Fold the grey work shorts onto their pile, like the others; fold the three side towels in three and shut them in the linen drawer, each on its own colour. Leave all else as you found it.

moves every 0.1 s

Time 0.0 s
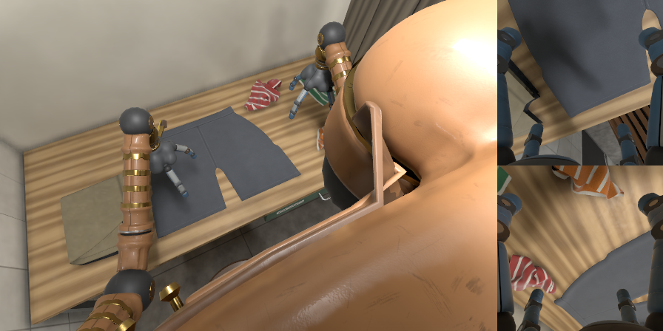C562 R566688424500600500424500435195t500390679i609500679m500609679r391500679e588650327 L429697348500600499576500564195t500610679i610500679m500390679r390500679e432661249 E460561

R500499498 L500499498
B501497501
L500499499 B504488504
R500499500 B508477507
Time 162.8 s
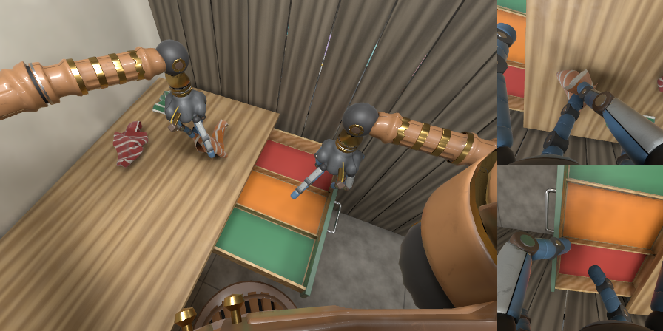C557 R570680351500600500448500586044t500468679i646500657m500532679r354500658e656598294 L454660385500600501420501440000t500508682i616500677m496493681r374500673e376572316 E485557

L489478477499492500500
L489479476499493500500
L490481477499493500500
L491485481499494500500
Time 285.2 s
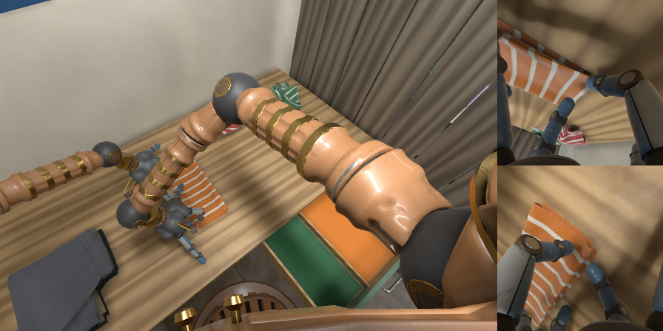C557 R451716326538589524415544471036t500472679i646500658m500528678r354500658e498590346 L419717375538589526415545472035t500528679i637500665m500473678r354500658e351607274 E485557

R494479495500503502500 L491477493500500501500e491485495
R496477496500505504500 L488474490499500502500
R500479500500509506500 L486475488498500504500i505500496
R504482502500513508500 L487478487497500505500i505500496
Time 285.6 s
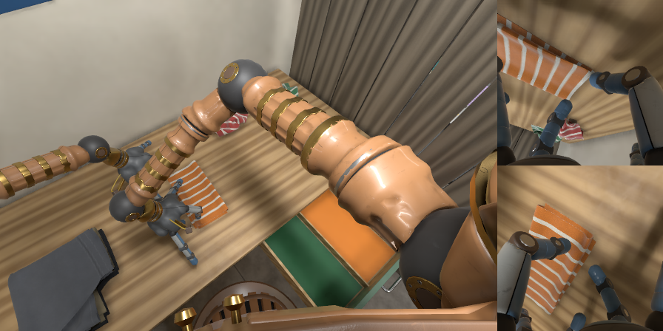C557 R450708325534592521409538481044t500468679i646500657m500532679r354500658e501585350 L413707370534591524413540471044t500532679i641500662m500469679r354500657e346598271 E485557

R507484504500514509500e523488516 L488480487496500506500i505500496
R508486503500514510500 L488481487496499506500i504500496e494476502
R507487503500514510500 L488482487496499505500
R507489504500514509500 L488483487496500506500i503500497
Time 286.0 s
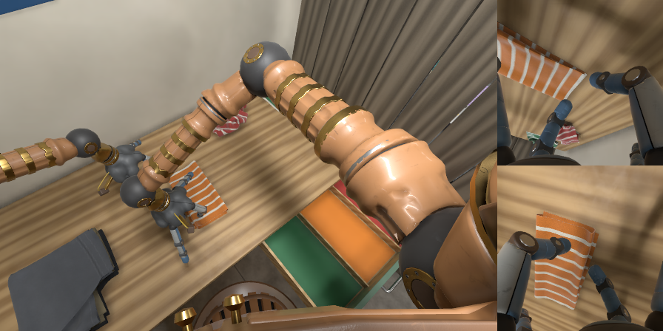C557 R452702327523596515403523502044t500468679i646500657m500532679r354500658e512580357 L406699364526595519411531468044t500532679i643500661m500469679r354500657e342587270 E485557

R508494504500514509500 L489484487496500506500i505500496
R507496504500514508500 L489483488497499505500
R507498504500515506500 L489483488497499504500i502500498
R507499504499516505500 L489483487497499503500e496483497
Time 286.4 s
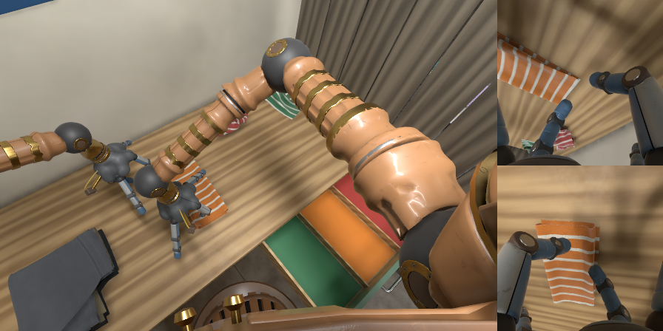C557 R454701328516598510404513525044t500468679i646500657m500532679r354500658e524580361 L401692359519597515409523465044t500532679i646500657m500469679r354500657e339579268 E485557

R508499505499516505500e519504506 L489482486497498502500e496482495
R508500506499515504500e519503505 L489482485497498502500
R508500506499516504500e520505504 L490484485497498503500
R509500506499516504500 L490485486498498503500
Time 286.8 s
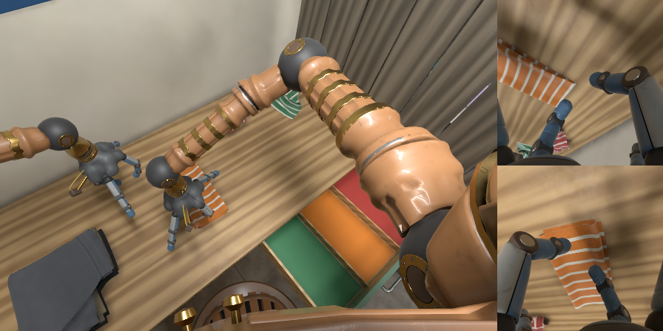C557 R457701331511599505413507548044t500468679i646500657m500532679r354500658e533582363 L395684353514598512410518461044t500532679i646500657m500469679r354500657e337570264 E485557

R509500507499516504500 L490486486498498502500
R509501508499516504500 L489485485497498502500
R509501508499516504500 L489486484497498503500
R509501507499516504500e521505502 L490488484497498503500
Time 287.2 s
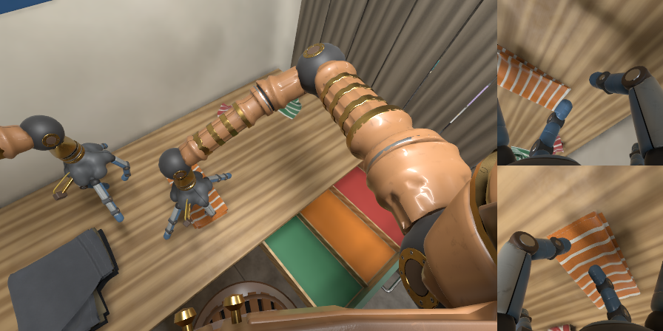C557 R461701335506600501428504569044t500468679i646500657m500532679r354500658e544585365 L389678346510599509410513458044t500532679i646500657m500469679r354500657e335564259 E485557

R509502507500516504500 L492489484497498502500
R508503508500515504500 L492489484498499502500
R507503506499512504500 L493491487498499502500
R506502504499508503500 L496494491498499502500
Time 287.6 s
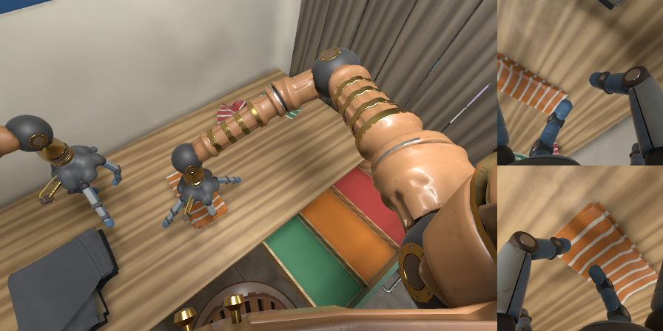C557 R463703338501600500443501582044t500468679i646500657m500532679r354500658e553588365 L385674340507600507411509455044t500532679i646500657m500469679r354500657e334559255 E485557

R503500502500504501500 L498496495
hold
hold
hold
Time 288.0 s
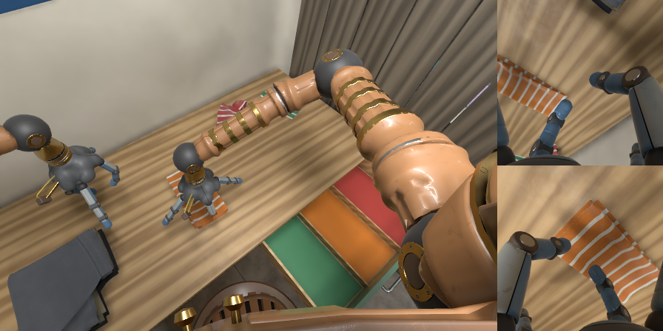C557 R463703338501600500445501584044t500468679i646500657m500532679r354500658e554589365 L385674339507600506411508455044t500532679i646500657m500469679r354500657e334558254 E485557

R500506501 L502499499
R499513503500500501500e496507498
R498520503e494511497
R498524504e493515496
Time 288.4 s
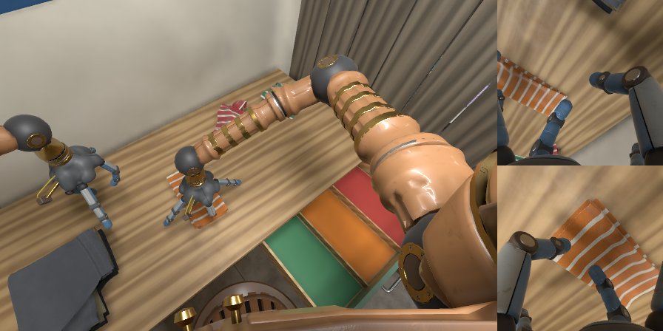C557 R462710340500600499445501584044t500468679i646500657m500532679r354500658e553591364 L385674339506600506411508455044t500532679i646500657m500469679r354500657e333557254 E485557

R499527503e493517495
R500526501 L501499499
R500521500
R500515500
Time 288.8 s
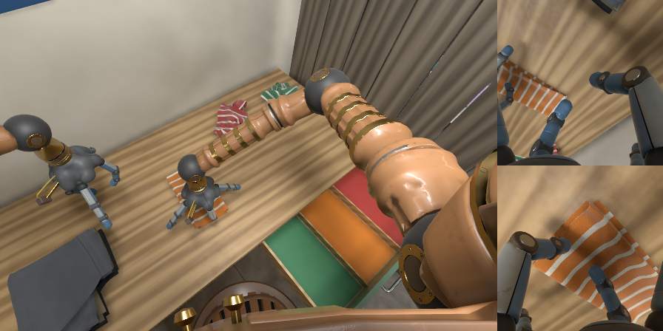C557 R462720341500600499445501584044t500468679i646500657m500532679r354500658e550599362 L385674339506600506411508455044t500532679i646500657m500469679r354500657e334557254 E485557

R501507500
hold
hold
hold
R501500499
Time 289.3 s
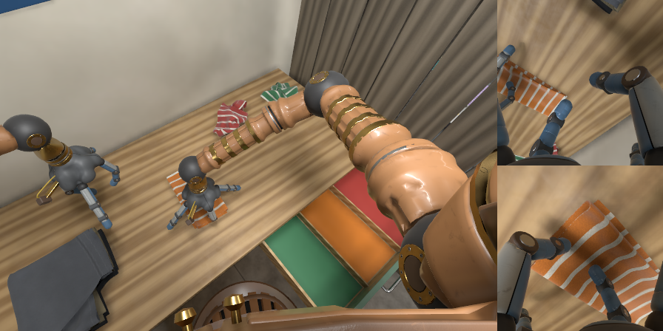C557 R462722341500600500445500584044t500468679i646500657m500532679r354500658e550600361 L385674339507600506411508455044t500532679i646500657m500469679r354500657e334557254 E485557

R501502499
R501502500
R501502500
R501502499
